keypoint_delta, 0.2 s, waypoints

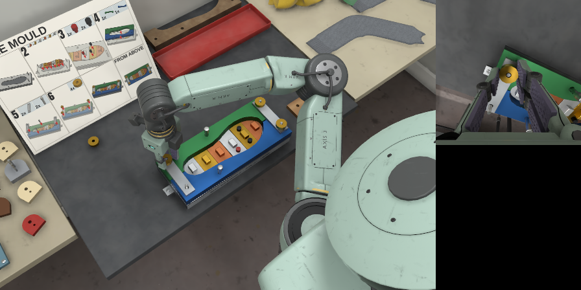R -115 949 508, 0 100 0, 48 0 88, 27. Base. Camera 1038, 1 87 50, 100 -2 0

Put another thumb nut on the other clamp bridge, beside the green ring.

R500501500493500523507500477 B500500500
